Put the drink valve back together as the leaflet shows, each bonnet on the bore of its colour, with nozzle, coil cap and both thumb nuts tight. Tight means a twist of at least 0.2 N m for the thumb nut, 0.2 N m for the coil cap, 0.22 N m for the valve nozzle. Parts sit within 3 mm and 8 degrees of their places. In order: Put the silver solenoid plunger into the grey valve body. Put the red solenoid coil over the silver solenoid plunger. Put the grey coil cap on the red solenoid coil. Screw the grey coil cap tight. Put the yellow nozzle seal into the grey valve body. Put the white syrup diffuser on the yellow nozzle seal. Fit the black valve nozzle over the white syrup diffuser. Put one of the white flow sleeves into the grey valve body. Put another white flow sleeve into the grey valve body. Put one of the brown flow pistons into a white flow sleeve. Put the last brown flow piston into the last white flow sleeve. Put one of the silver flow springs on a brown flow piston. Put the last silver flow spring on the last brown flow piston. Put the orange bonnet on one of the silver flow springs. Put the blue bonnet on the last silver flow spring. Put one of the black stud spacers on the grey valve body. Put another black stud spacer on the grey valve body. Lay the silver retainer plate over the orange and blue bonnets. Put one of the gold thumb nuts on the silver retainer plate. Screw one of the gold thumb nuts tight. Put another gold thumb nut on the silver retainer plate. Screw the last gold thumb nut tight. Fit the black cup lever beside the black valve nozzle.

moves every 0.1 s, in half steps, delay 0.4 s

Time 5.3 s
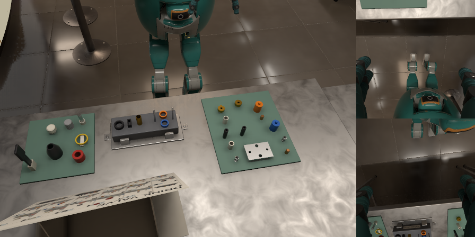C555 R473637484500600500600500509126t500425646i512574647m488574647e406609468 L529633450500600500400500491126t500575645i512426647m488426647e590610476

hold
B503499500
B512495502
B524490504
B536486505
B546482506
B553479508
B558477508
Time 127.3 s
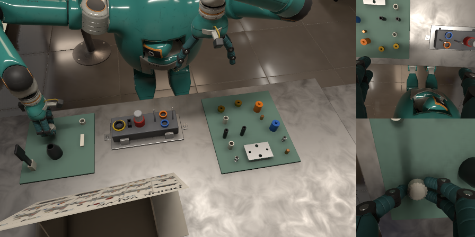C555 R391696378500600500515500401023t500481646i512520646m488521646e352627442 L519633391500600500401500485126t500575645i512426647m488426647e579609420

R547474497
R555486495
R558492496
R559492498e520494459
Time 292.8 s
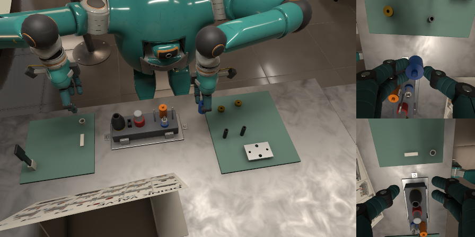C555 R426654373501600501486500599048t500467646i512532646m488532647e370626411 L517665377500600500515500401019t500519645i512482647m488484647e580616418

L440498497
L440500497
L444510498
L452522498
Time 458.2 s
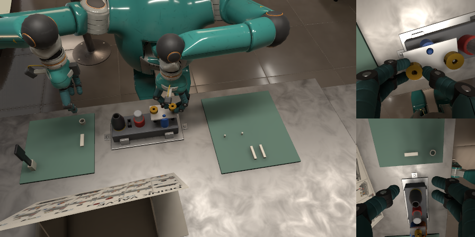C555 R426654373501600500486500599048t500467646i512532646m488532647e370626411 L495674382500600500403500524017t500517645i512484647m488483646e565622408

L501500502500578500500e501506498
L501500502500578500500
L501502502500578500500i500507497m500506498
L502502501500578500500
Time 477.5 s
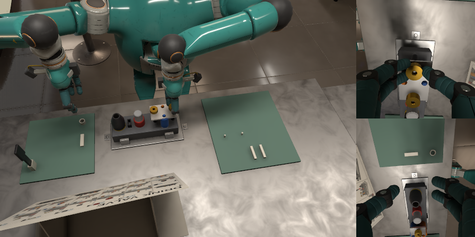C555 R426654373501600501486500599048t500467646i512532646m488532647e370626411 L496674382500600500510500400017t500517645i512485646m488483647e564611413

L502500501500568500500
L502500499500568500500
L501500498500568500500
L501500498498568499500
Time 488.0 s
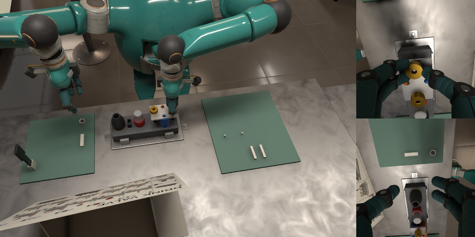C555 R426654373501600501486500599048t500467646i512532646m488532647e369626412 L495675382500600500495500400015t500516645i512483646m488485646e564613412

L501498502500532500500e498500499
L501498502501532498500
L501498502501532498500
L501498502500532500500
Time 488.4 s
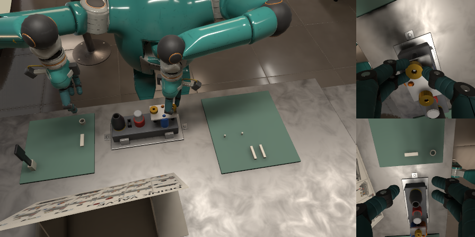C555 R426654373501600501486500599048t500467646i512532646m488532647e369626412 L495675382499600500471500404015t500517645i512483646m488485646e565615411

L501498502500532500500
L501498502500534500500
L502498501500534500500
L502498501500532500500
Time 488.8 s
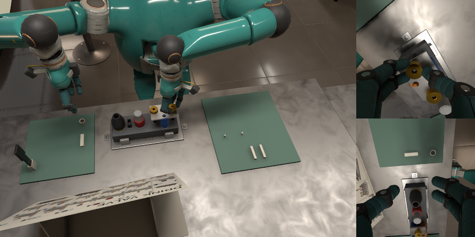C555 R426654373501600501486500599048t500467646i512532646m488532647e369626412 L495675382500600501449500414015t500517645i512483646m488485646e564616411

L502498501500532500500
L502498501500532500500
L502498501500532500500
L502498501498532499500
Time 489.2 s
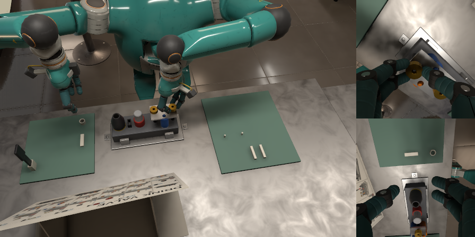C555 R426654373501600501486500599048t500467646i512532646m488532647e369626412 L495675382500600501430500429015t500517645i512483646m488485646e565617410

L502498501498532499500
L502498501500532500500
L502498501500532500500
L502498499500532500500e500500500
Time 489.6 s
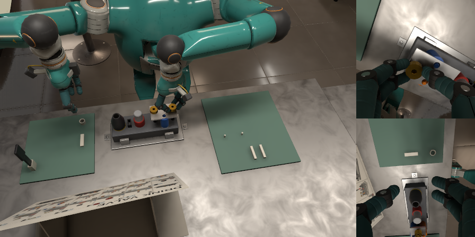C555 R426654373501600501486500599048t500467646i512532646m488532647e369626412 L495675382500600500415500448015t500516645i512483646m488485646e565619410

L502498499500532500500e500500500
L502498499500532500500e502500501
L502498499500532500500e502502501
L504498499500532500500e502504499
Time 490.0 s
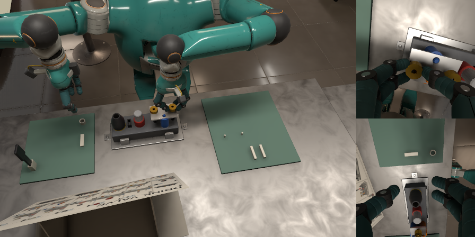C555 R426654373501600501486500599048t500467646i512532646m488532647e369626411 L495675383500600500405500470015t500516645i512483646m488485646e565620409

L504498499498532499500
L502498499498532499500
L502498499500532500500
L502498499500532500500
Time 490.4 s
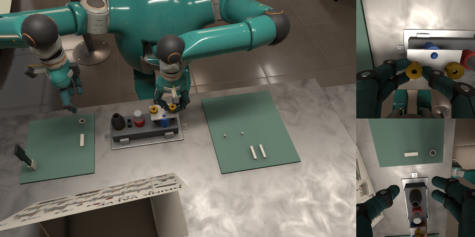C555 R426654373501600501486499599048t500467646i512532646m488532647e370626411 L495675383500600501400500490015t500517645i512484646m488485646e565620409

L502498499500532500500
L502498499500532500500
L502498499500532500500
L502498499498532499500
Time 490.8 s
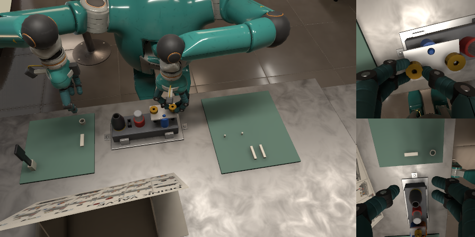C555 R426654373501600501486500599048t500467646i512532646m488532647e369626412 L495675383500600500401500515015t500517645i512484646m488485646e565622409

L502496499498532499500
L502496499500532500500
L502498499500532500500
L501498498500532500500
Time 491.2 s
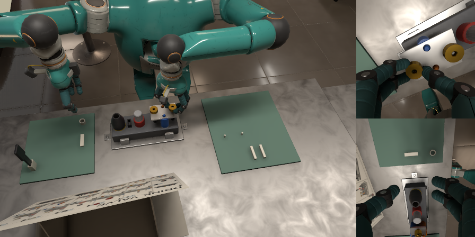C555 R426654373501600501486500599048t500467646i512532646m488532647e369626412 L495675383500600500409500541015t500517645i512484646m488485646e565623408

L501498498500530500500
L501498498500522500500
L501498498498514499500
L501498498498508499500
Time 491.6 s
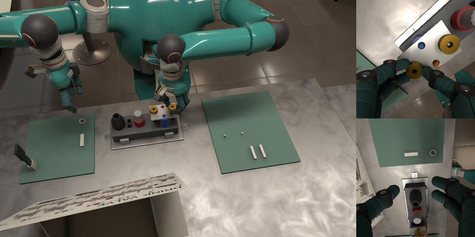C555 R426654373501600500486500599048t500467646i512532646m488532647e369626412 L495675383500600500421500561015t500517645i512483646m488485646e565625408

L501496498500508500500
L501498498500508500500
L501498498500508500500
L501496498500506500500
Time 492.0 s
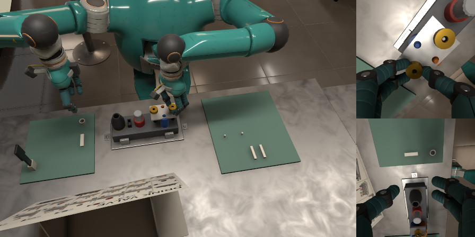C555 R426654373501600500486500599048t500467646i512532646m488532647e369626412 L496675383500600500429500570015t500517645i512483646m488485646e565625407

L501498498500504500500
hold
L501498498498502499500
L501498498498504499500
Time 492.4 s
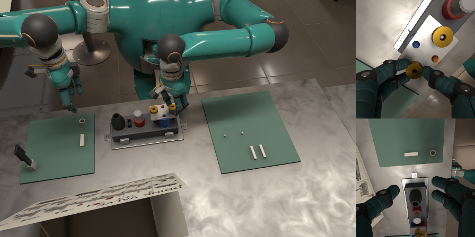C555 R426654373501600500486500599048t500467646i512532646m488532647e369626412 L496675383500600500433500574015t500517645i512483646m488486646e565626407

hold
hold
L501496498500504500500t500477489i500518493m500515494
L501496498500508500500t500476488i500519492m500516493
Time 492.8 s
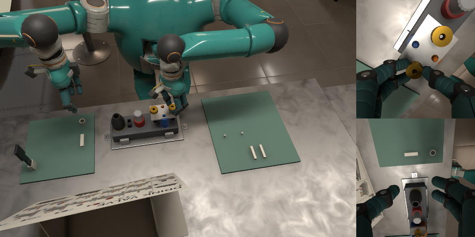C555 R426654373501600500486500599048t500467646i512532646m488532647e369626412 L496675383501600500434501575015t500517645i512483646m488486646e565626407

L501498498500510500500t500475488
L501498498499510502500
L501496498499510502500
L501496498500510500500
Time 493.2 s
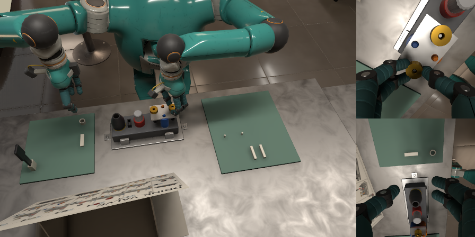C555 R426654373501600501486500599048t500467646i512532646m488532647e369626412 L496675383501600500437500578015t500517645i512484646m488486646e565626407

L501498498498510499500
L501498498498510499500
L501496498500510500500
L501498498500510500500
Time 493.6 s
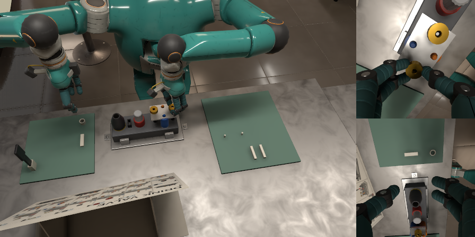C555 R426654373501600500486500599048t500467646i512532646m488532647e369626412 L496675383500600500443500582015t500516645i512483646m488486646e566626407

L501498498500510500500
L501496498500510500500
L501496498500512500500
L501498498498512499500
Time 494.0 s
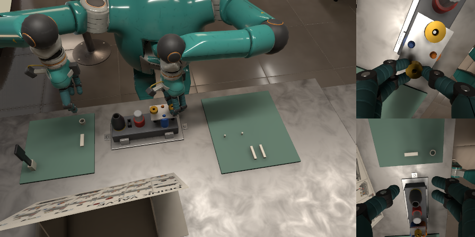C555 R426654373501600500486500599048t500467646i512532646m488532647e369626412 L496675383500600500448500585015t500516645i512483646m488486646e566627407

L501498498498510499500
L501496498500510500500
L501496498500510500500
L501496498500510500500
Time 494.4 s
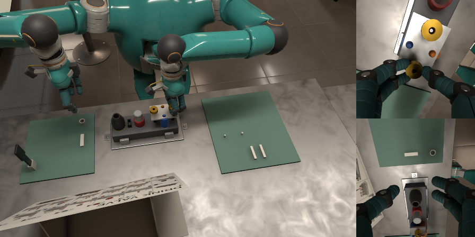C555 R426654373501600501486500599048t500467646i512532646m488532647e369626412 L496675383501600500456500590015t500516645i512483646m488486646e566627407

L501496498499510502500
L501496498499510502500
L501496498498510499500
Re499500502 L501496498498512499500e499492502
